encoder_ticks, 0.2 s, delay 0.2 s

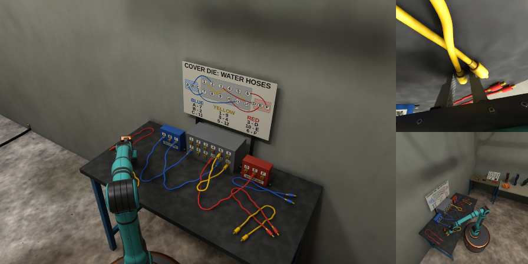R joints -26 -11 124 -5 32 8, 587 247 17, 53 21 -82, -37 93 0, 26. Base. Camera -718 -495 1220, 80 19 -57, 22 -97 0
1750,1921,3458,1993,2416,2139,26,0,0,2048

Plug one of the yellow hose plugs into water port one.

1750,1920,3458,1993,2417,2140,0,0,0,2048
